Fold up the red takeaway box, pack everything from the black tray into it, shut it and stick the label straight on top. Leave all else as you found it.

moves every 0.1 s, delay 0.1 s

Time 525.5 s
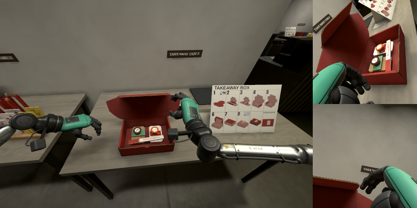C539 R521577343458557570525433570040t515519624i524575625m506574625r490540566l479539560e617553267 L430606327513599511423517439021t515471624i521435625m504435625r487435621l473433609e378570229 E495535

R522502508486496509500
R522502508486496509500
R522503508486496510500
R522503508486496509500
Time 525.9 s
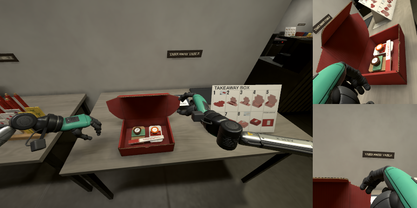C539 R529578345447563557528450582040t515519624i524574625m506574625r490540566l479539560e622547259 L430606327513599511423517439021t515471624i521435625m504435625r487435621l473433609e378570229 E495535

R523502507486496509500
R523503507486497509500
R521503507486497509500
R516502506489497507500
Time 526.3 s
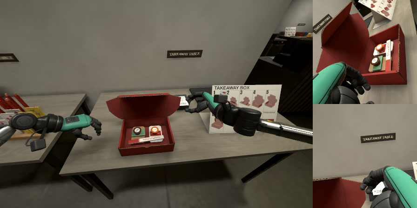C539 R539580348434565538529476593040t515519624i524574625m506574625r490540566l479539560e625540250 L430606327513599511423517439021t515471624i521435625m504435625r487435621l473433609e378570229 E495535

R512501504493498505500
R507500502497499503500
R502500501499500501500
hold
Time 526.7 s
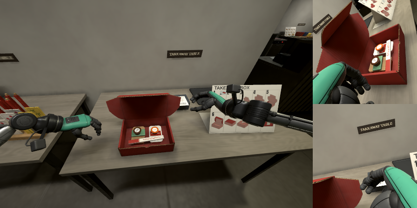C539 R543580349428563530528486595040t515519624i524574625m506574625r490540566l479539560e626540248 L430606327513599511423517439021t515471624i521435625m504435625r487435621l473433609e378570229 E495535

R499500500
hold
R500500501
R500502504499499500500
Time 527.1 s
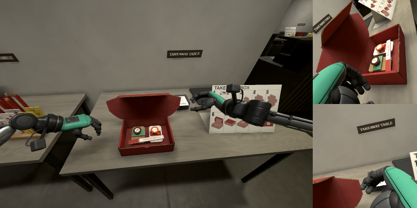C539 R543580349428563530528486595040t515519624i524574625m506574625r490540566l479539560e626540249 L430606327513599511423517439021t515471624i521435625m504435625r487435621l473433609e378570229 E495535

R499504508498498500500
R499506512498498500500
R500507515497498501500e496510512
R500507517497498503500
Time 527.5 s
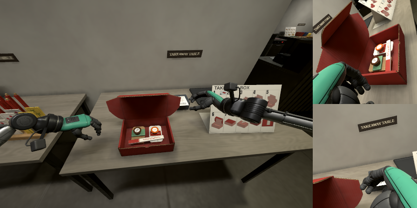C539 R543582353427563527525489596040t515519624i524574625m506574625r490540566l479539560e624542253 L430606327513599511423517439021t515471624i521435625m504435625r487435621l473433609e378570229 E495535

R500508519497499505500e494518512
R503506520498500506500e494521510
R507510518498501507500e494523507
R508507518499502507500e494522504
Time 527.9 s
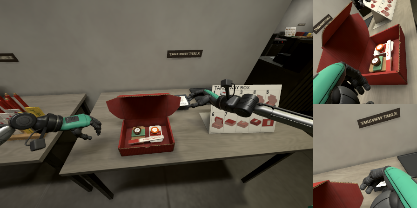C539 R543585360423560523524494597040t515519624i524574625m506574625r490540566l479539560e623548257 L430606327513599511423517439021t515471624i521435625m504435625r487435621l473433609e378569229 E495535

R510506515499503507500e495518502
R511508511499503506500e496515500
R509505508499502505500
R505501505e498506499
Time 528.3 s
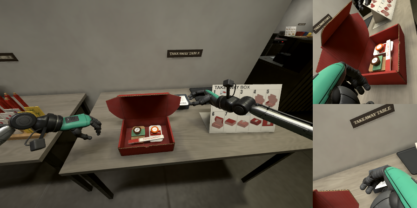C539 R547588367418552524528499596040t515519624i524574625m506574625r490540566l479539560e621556258 L430606326513599511423517438021t515471624i521435625m504435625r487435621l473433609e378569229 E495535

R502501501
R501501500
hold
hold
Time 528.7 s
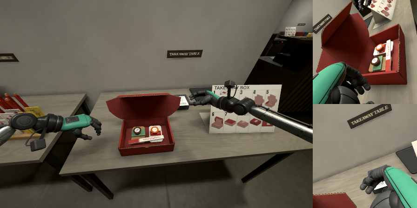C539 R548589368417550525528500596040t515519624i524574625m506574625r490540566l479539560e620558258 L430606327513599511423517439021t515471624i521435625m504435625r487435621l473433609e378570229 E495535

Li500499500
Lt500506502i500492502m500496501r500502499
Lt500520503i501477503m501485503r501515490l502508497
Lt500533500i502470501m502470502r502523473l505521485
Lt500534497i502471498m502469500r503522454l507527467
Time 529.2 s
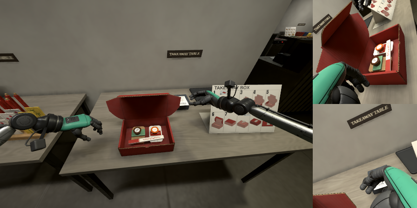C539 R548589368417550525528500596040t515519624i524574625m506574625r490540566l479539560e620558258 L430606327513599511423517439057t515489627i522414628m504420628r488450610l475443605e378570229 E495535

Li502480496m502474497r502510457l505520459
Li501489497l501506470
Ll500501485
Lr500500497
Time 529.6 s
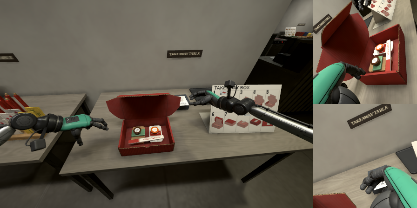C539 R548589368417550525528500596040t515519624i524574625m506574625r490540566l479539560e620558258 L430606327513599511423517439096t515511623i524395624m506395625r490460567l479461564e378570229 E495535

Lm500499500l500500498
L500500501499498499500l500500498
L501499503498495498500
L501499506497492496500l500500498e498495502
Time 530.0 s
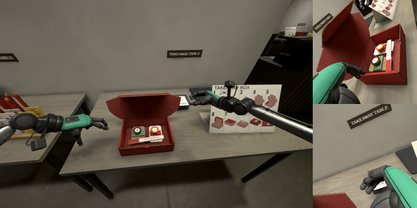C539 R548589368417550525528500596040t515519624i524574625m506574625r490540566l479539560e620558258 L430606327514599510425517437096t515512623i524395624m506394625r490460566l479462562e378570229 E495535

L501499508496488494500e496491502
L500498511495483492500l500499499e495490502
L500497513495480490500e495490503
L499496515494478488500e495488503
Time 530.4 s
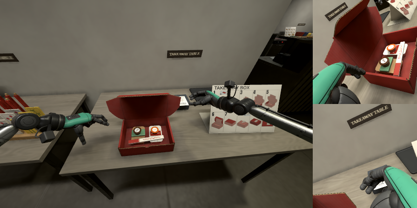C539 R548589368417550525528500596040t515519624i524574625m506574625r490540566l479539560e620558258 L431605332524597507445519419096t515512623i524395624m506394625r490460566l478461560e376565231 E495535

L499495516494476486500e495486503
L497494517494475483500e495485502
L495493517495475481500e495484501
L492491516496475480500e495484500
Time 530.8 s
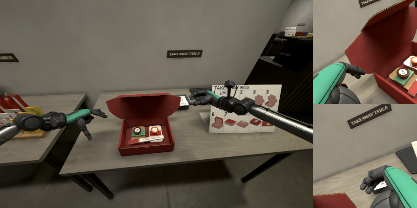C539 R548589368417550525528500596040t515519624i524574625m506574625r490540566l479539560e620558258 L430603339544589510483519403096t515512623i524395624m506394625r490460566l478461560e374560232 E495535

L490490515496476479500e495484499
L489489514497478478500e495485499
L488488512498480478500e496485499
L488489510498482479500
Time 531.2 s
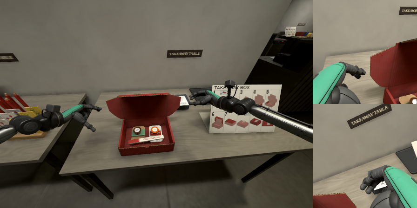C539 R548589368417550525528500596040t515519624i524574625m506574625r490540566l479539560e620557258 L427598345563575522518515403096t515512623i524395624m506394625r490460566l478461560e373554232 E495535

L488488508498485481500e498487498
L489490505499488483500
L489490504500490486500
L492495502499493490500
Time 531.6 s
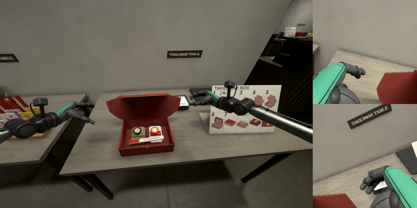C539 R548589368417550525528500596040t515519624i524574625m506574625r490540566l479539560e620558258 L423593349575556536540504409096t515512623i524395624m506394625r490460566l478461560e371550231 E495535

L495496502500495493500
L498498501
hold
L500499500
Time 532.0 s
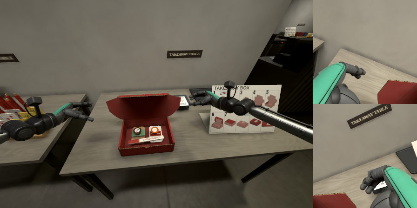C539 R548589368417550525528500596040t515519624i524574625m506574625r490540566l479539560e620558258 L421591350577550540546500411096t515512623i524395624m506394625r490460566l478461560e371549230 E495535

hold
hold
R496501502i500501500m500501500 L502500503t501499500i500501500e500501504
R493504505t500499500 L504500507t501492502i500505501m500505500r500499499l500500499
R490505507m500501500 L506501512t500499501i500502501m500502500r500499500
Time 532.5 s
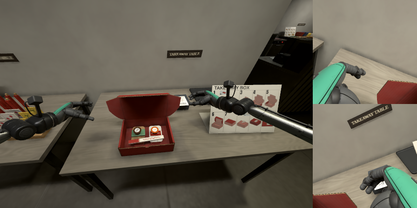C539 R547590369417550525528500596041t515519624i524575625m506575625r490540566l479539560e619559259 L422591351577550540546500411096t515510624i524399626m506395625r490460566l478461560e371549232 E495535

R488505508i500501500 L508502514t500495501i500504500m500507500
R489505507 L509502514t500492500i500506499m500510500r500500501l501500500
R490504506 L510502513t500488501m500512500
R489504505 L510503513m500512500
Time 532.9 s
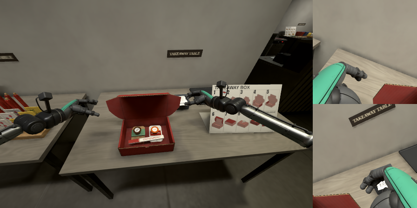C539 R542591372417550525528500596042t515518624i524575625m506575625r490540566l479539560e616563261 L425592356577550540546500411082t515502626i523407627m506404625r490459566l479461559e373555235 E495535

R489504504 L511503513t500493499i500506499m500512500
R490504503t500505500i500498500m500498500r500500499l500500499 L511503512t500492499i500510500m500512500
R490504502t500502500r500500501 L512503511t500491500i500511500m500512500
R490504502t500506500i500497500m500497500r500500499 L513504509t500490500i500511500m500505500
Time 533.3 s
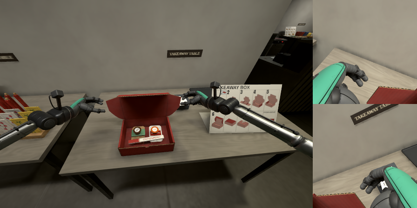C539 R537594374417550525528500596038t515521624i524574625m506574625r490540566l479539559e613568265 L431593362577550540546500411057t515490625i523417626m506420626r490460566l479461559e377564241 E495535

R489504501t500500501r500500501 L514504507t500490500i500511500m500505500
R488504501t500504500i500497500m500498500r500500499 L515505506499500500500t500491500i500505500m500505500
R489504501t500499500i500499500m500499500r500500501 L514505505t500497500i500505500
R492503500 L511504503t500497500
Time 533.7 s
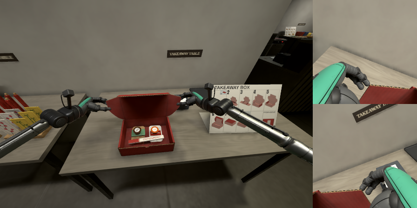C539 R533595374417550525528500596033t515523624i524572625m506572625r490540566l479539559e610571266 L436595365577550539546499411040t515481625i523426626m506426625r490460566l479461559e380568244 E495535

R495502500 L508502502t500494499i500506499m500504499r500500499
Lt501486497i500507498m500507498r500500497l500500497
R499500499 L501500500t500499500i500499500m501500500r499500500l500500501
Lm500497501l500500501
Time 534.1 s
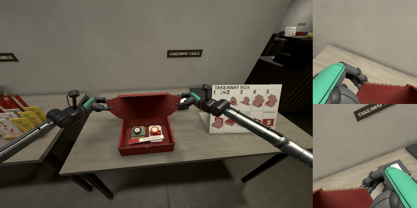C539 R531596374417550525528500596035t515522624i524572625m506572625r490540566l479539559e609573267 L439596366577550539546499411024t516471623i523432624m506432624r490460564l479461558e382571246 E495535

Lt499507501m500496501r500500502
Rt500502500i500497500m500497500 Lt500499500i500503500m500503500
Rt500504500i500495500m500495500 Lt500495500i500505500m500505500
Rt500504500 Li500505500m500505500
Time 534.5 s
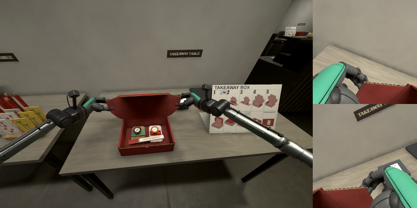C539 R531596374417550525528500596032t515523624i524570625m506570625r490540566l479539559e609573267 L439596366577550539546499411031t515476624i523430625m507430625r490460566l479461560e382571246 E495535

Rt500504500i500495500m500495500 Lt500496500i500505500m500505500
Rt500504500i500495500m500495500 Lt500496500i500505500m500505500
Ri500495500m500495500 Lt500496500i500505500m500505500
Rt500504500i500495500m500495500 Lt500496500i500505500m500505500
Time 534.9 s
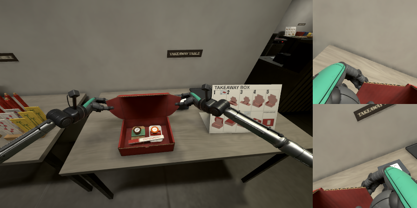C539 R531596374417550525528500596020t515528624i524563625m506563625r490540566l479539559e609573267 L439596366577550539546499411017t515470624i523437626m507437625r490460566l479461560e382571246 E495535

Rt500504500i500495500m500495500 Lt500496500i500505500m500505500
Rt500504500i500495500m500495500 Lt500496500i500506500m500505500
Rt500504500i500495500m500495500 Lt500496500i500506500m500505500
Rt500504500i500495500m500495500 Lt499496500i500506500m500505500
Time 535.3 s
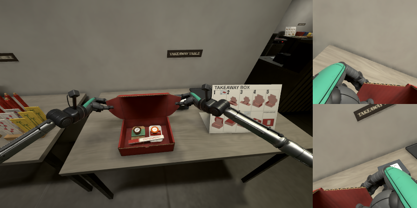C539 R531596374417550525528500596010t515533624i524557626m506557625r490540566l479539559e609573267 L439596366577550539546499411007t516465624i523444626m507443626r490460566l479461560e382571246 E495535

Rt500504500i500494500m500495500 Lt499496500i500506500m500506500
Rt500504500i500495500m500494500 Lt500496500m500501500
Rt500504500m500500499 Lt501493498i499504498m499504498r500500499
Rt500506498i499496499m500496498r500500499 Lt503480492i497509495m499510494r500500497l500500498
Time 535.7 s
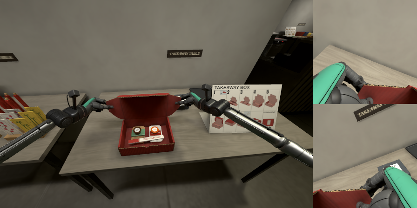C539 R531596374417550525528500596002t515536625i524551626m507554626r490540566l479539559e609573267 L439596366577550539546499411001t515463625i524449626m507446626r490460566l479461560e382571246 E495535

Rt502519492i497491496m499490494r500500497l500500498 Lt504468484i496514492m498516491
Rt504530485i496485492m498483491l501500497 Lt505467482i496515492m498517489r500500497l501500497
Rt504533483i496484491m498482489r500500497 Lt505468483i497517492m497518490r500500497
Ri496483492r500500497l501501497 Ll501499497
